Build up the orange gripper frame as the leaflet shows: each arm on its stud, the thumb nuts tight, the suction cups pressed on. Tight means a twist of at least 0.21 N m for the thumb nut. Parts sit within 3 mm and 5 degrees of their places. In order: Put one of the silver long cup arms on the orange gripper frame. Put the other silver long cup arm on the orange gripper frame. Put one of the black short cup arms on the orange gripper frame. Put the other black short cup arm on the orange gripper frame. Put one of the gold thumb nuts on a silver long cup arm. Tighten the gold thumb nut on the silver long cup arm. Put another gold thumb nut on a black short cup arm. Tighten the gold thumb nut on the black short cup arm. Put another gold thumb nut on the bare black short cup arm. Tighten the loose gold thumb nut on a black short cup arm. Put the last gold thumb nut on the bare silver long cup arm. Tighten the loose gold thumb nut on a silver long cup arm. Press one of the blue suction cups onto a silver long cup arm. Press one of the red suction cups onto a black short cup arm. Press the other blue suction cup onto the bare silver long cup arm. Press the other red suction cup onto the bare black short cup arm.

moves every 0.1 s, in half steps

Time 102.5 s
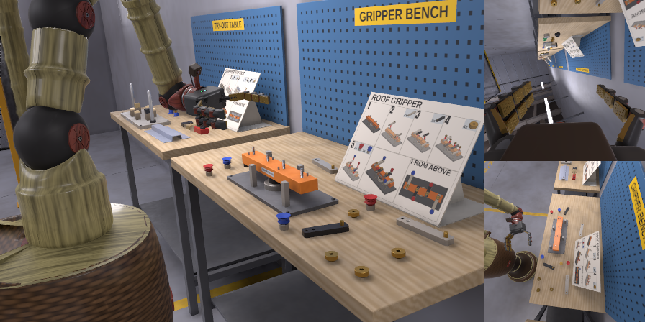C517 R501553514569507428572487568132e434458515

R498496498
B502503501
B506512505
B511524510
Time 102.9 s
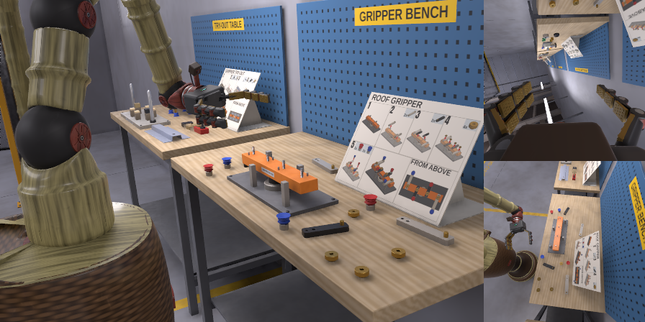C517 R501552518570507429571487569132e434458518

R499500506 B516535514
B520544518
B523551521
B525556523
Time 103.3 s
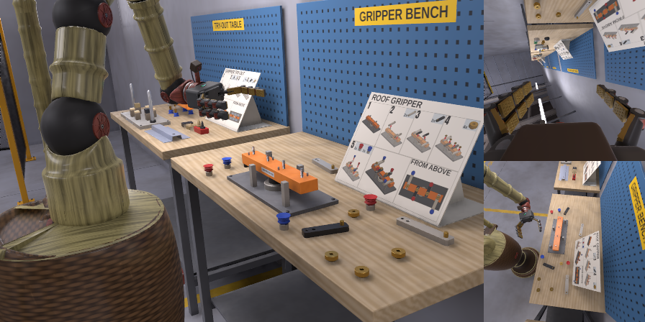C517 R500553543573507433568488573132e434458540

B525557524
B525555523
B523551521
B520544518
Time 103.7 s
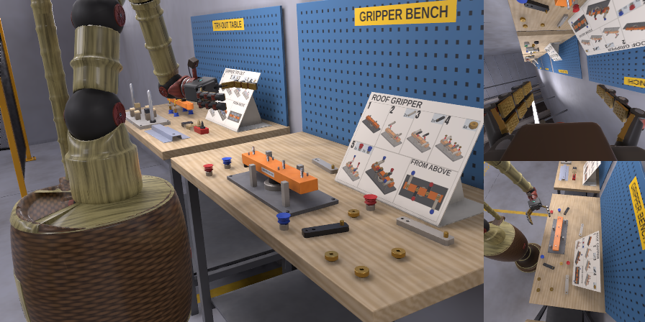C517 R497553575578507438563488577132e431457567

B516535514
B511524510
B505512505
hold
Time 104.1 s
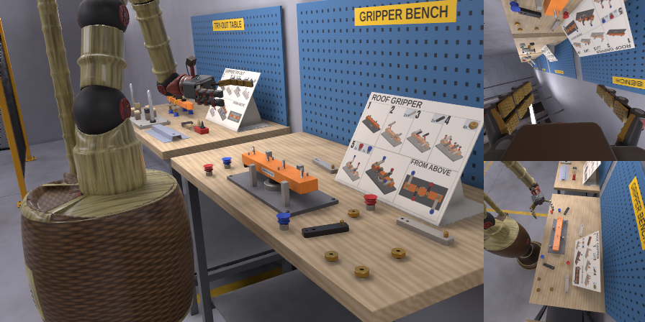C517 R495553590580507440560488579132e429457579

hold
hold
hold
hold
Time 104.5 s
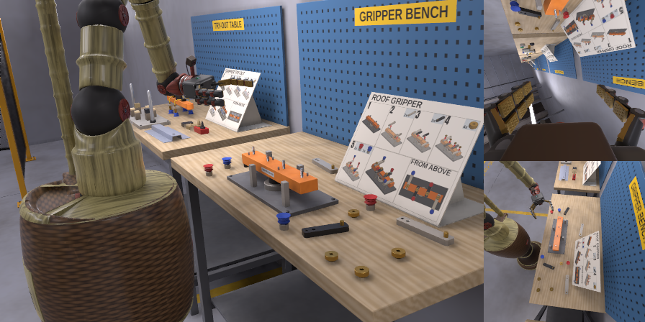C517 R495553589580507440560487579132e429458579

hold
hold
R502496498509506497460
R506494503519512493460
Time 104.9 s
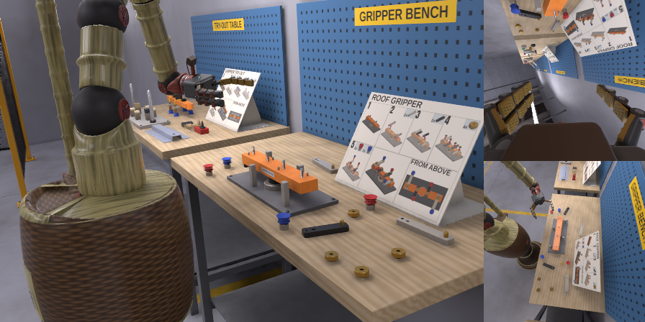C517 R495553589579508439561485578132e430458579

R510492510535520488460
R514492515547528484500
R517492519554534481460
R521492522557538477460
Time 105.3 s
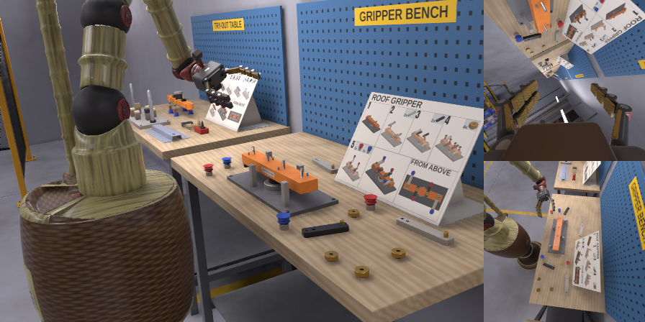C517 R499552594565523427572451549109e434457578

R522492524555542475460
R521494528553542475460
R523498532552544472460
R524500535552544472460
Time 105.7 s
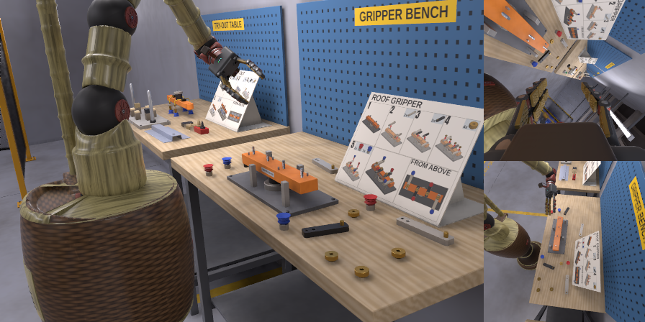C517 R504551601545542422567426499072e440458578

R528502537550546472465
R530504538548548472500
R534506540545550473500
R535508543543550473500
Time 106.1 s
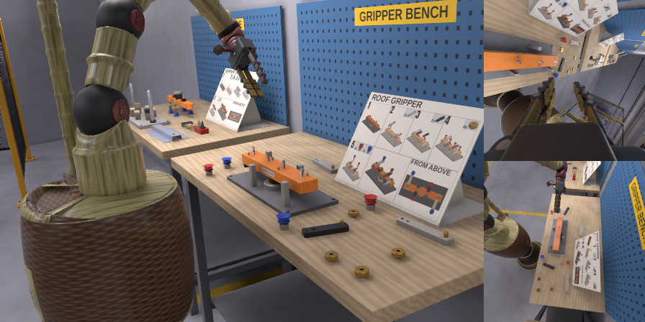C517 R511553611527562426541423451041e448461580

R537512543543552473500
R541514546543554473500
R545514546541556475500
R549516547539556476500
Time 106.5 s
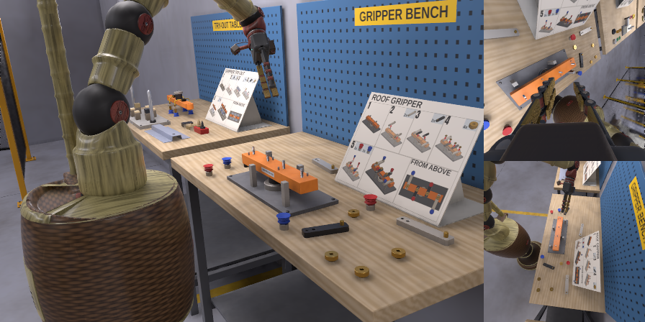C517 R521557622512578439498439421041e457465581

R553518548539558476500
R555518548538560478500
R559518547538560480500
R561516547538560480500
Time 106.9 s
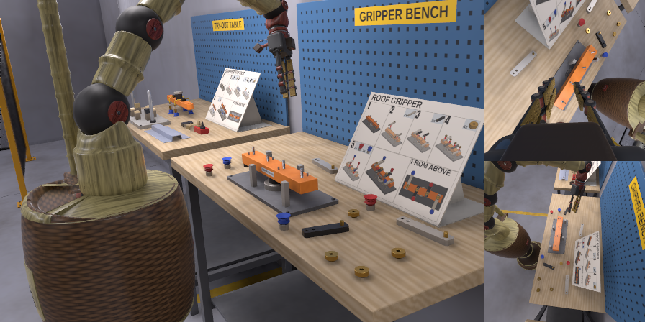C517 R532561632503590456458462418041e467471582

R565514546536562482500
R568512542535562484500
R568512538535560488500
R567508534534558490500
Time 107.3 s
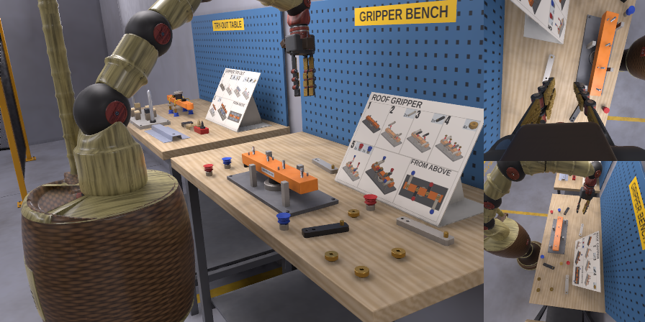C517 R549564644499599483417489445041e476477581

R560504527530550491500
R548500518523540494500
R530498511517526497500
R519498505513516498500
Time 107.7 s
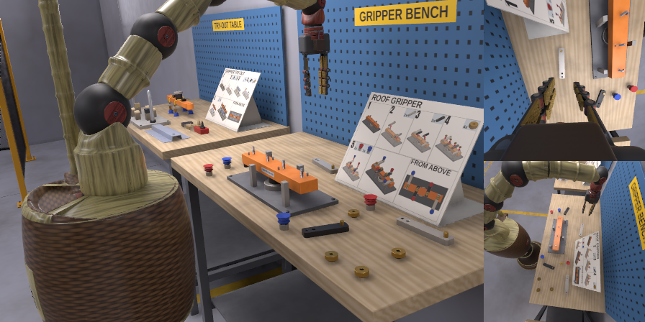C517 R558565648499600498405499469041e482480578

R508496501507508497500
hold
hold
hold
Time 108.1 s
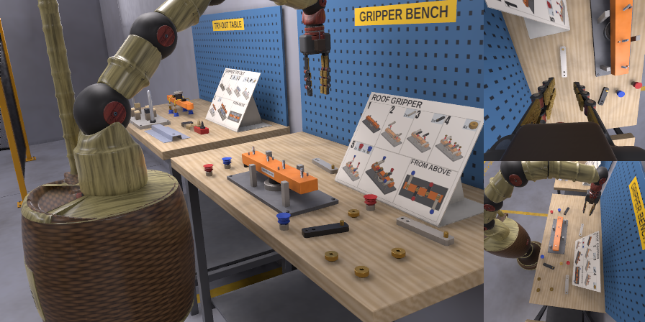C517 R559565649500600500404500471041e482479578

hold
hold
R497496493
R495494493
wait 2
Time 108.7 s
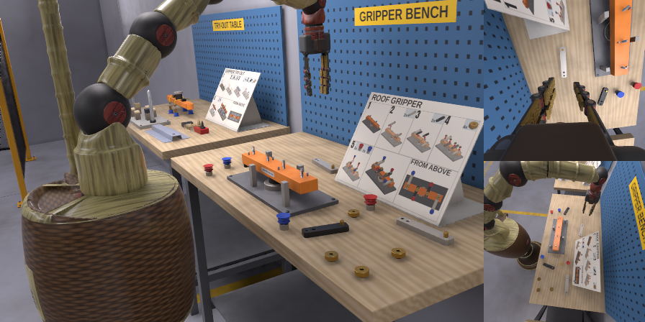C517 R559565648500600500404500471041e482479577

hold
hold
R499500496
R499508496e510530510
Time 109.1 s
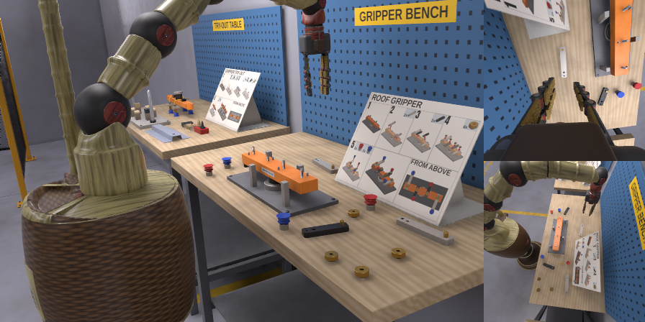C517 R559565648500600500404500471041e482479577

R499520496e510542510
R499534496e510552510
R499542496e510554510
R499542496e510554510
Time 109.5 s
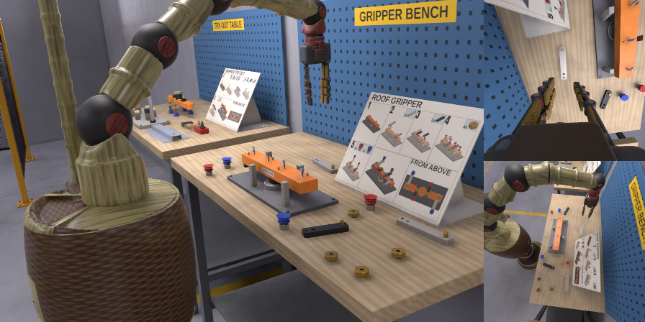C517 R559574648500600500404500471041e482486577

R498534498e510552510
R498528498e508550510
R497528495e508550510
R497530495e509552508
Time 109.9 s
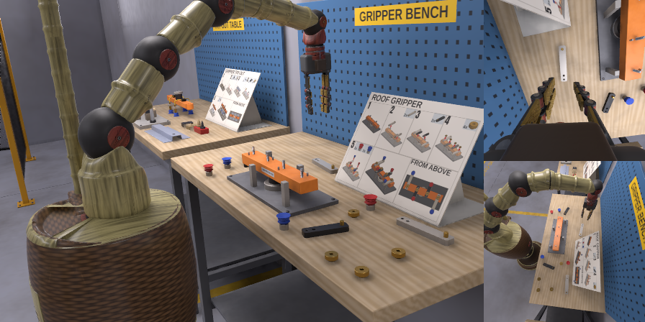C517 R559581648500600500404500471041e482493578

R499534496e510554510
R498532498e510552510
R498530498e510550510
R499528496e509550508
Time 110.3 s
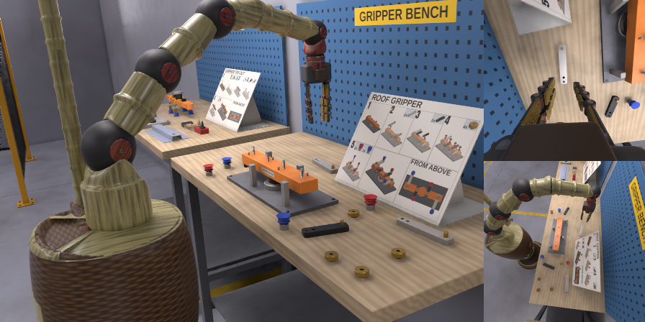C517 R559588648500600500404500471041e482501578

R499532496e511552508
R499530496e511552508
R498532498e510552510
R498528498e508550510
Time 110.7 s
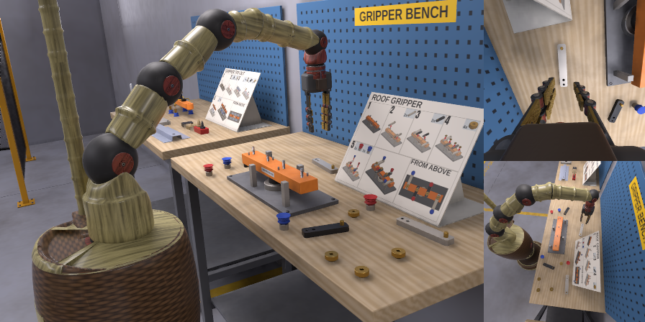C517 R559597648500600500404500471041e482509578

R498530498e509550508
R499530496e509550508
R499530496e509550508
R499530496e509550508
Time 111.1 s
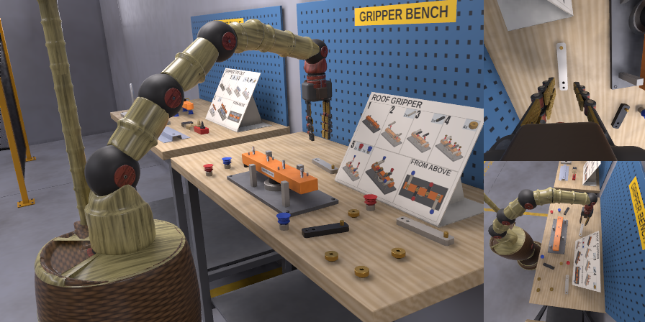C517 R559604648500600500404500471041e482516578

R498532498e508550510
R498530498e508550510
R498528498e509548508
R499524496e509546508
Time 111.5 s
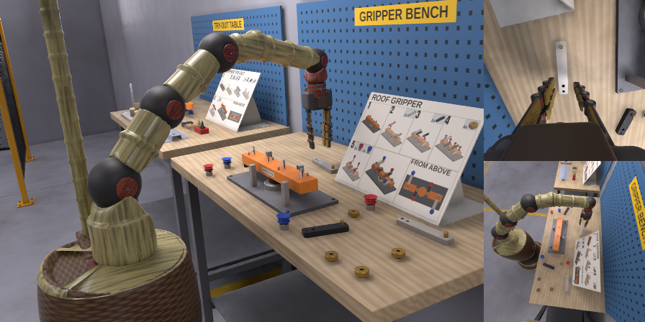C517 R559611648500600500404500471041e482524578

R499514496e507544507
hold
hold
hold
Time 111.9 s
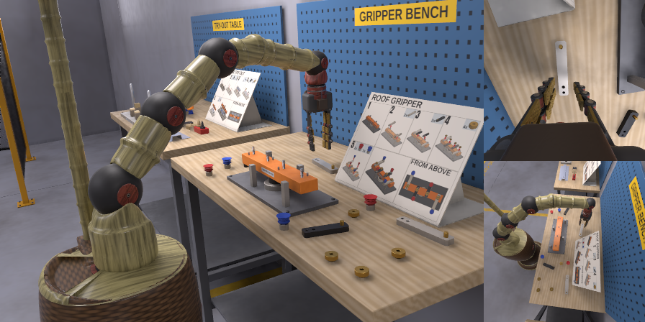C517 R559613648500600500404500471041e482527577

hold
hold
R503500494
R508506491500498502500
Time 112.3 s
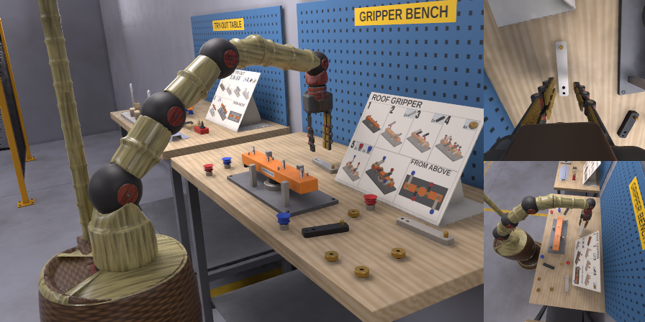C517 R560613648500600500404500471041e482528577

R505520493
R501534496
R498540498
R498538498
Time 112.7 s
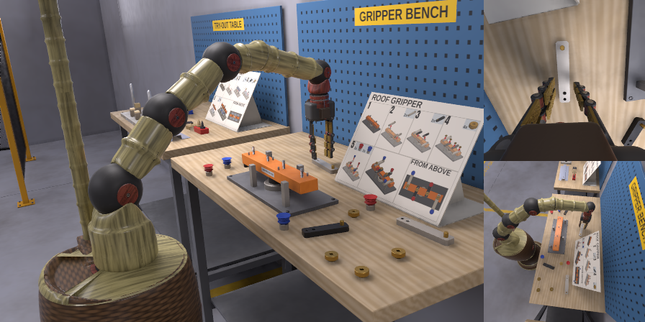C517 R560622647499600500405499470041e484530578

R499532496
R499524496
R497516495
R498508498
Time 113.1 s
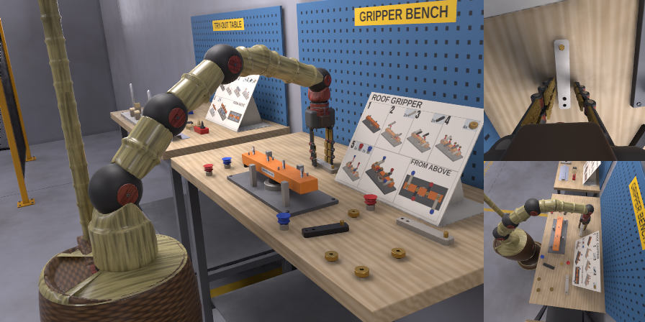C517 R560627647499600500405499470041e485532579

R498502498
hold
R498496498500500500475
hold
hold
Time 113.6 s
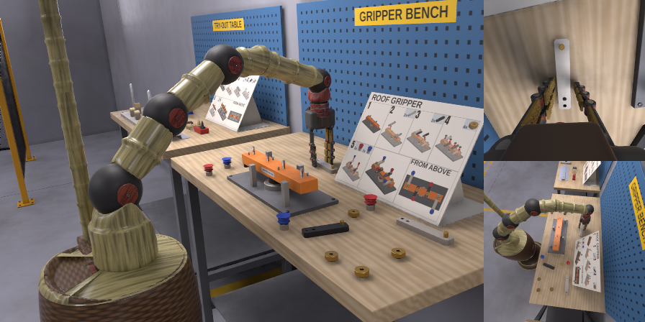C517 R560627647499600500405499470041e485532579

hold
hold
hold
hold
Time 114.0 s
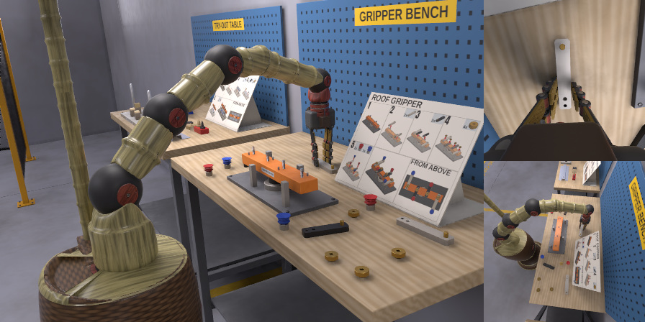C517 R560627647499600500405499470028e485532579

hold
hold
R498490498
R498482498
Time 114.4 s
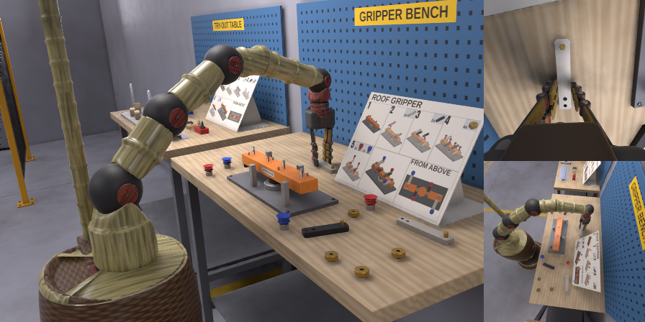C517 R560627647499600500405499470028e485532579

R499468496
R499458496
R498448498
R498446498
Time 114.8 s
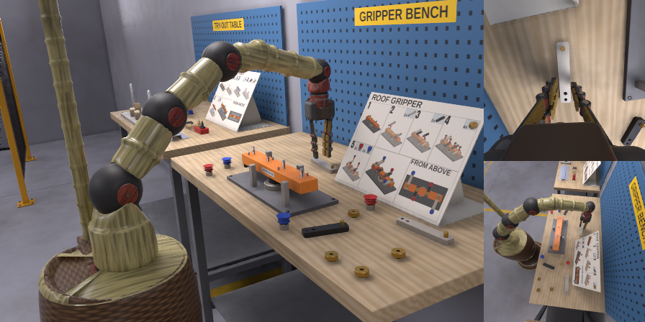C517 R560618647499600500405499470028e484530578

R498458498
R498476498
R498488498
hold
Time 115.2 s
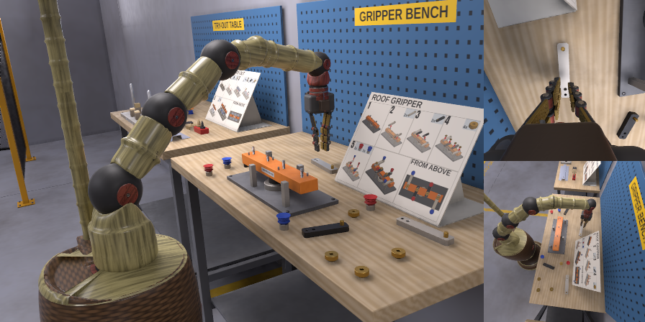C517 R560614647499600500405499470016e483529578

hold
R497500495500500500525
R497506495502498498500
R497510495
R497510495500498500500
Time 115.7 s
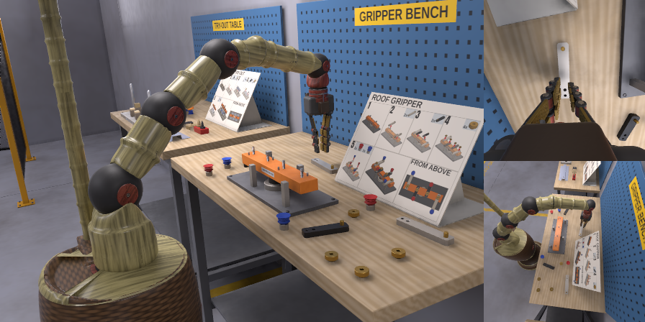C517 R560615647500600501405500469016e483528577

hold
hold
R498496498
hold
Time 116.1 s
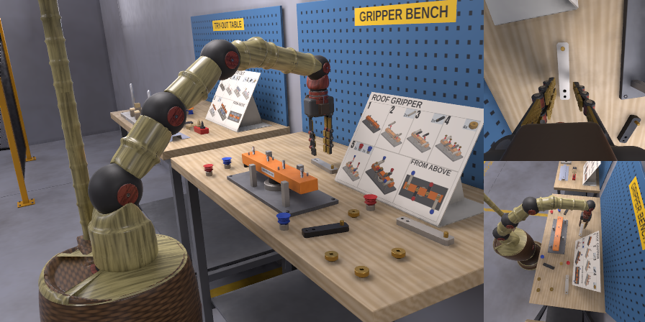C517 R560617647500600500405500469039e483529577

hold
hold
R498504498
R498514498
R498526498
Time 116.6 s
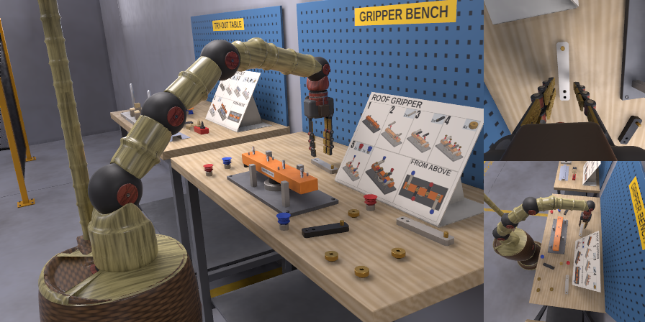C517 R560618647500600500405500469041e483529578

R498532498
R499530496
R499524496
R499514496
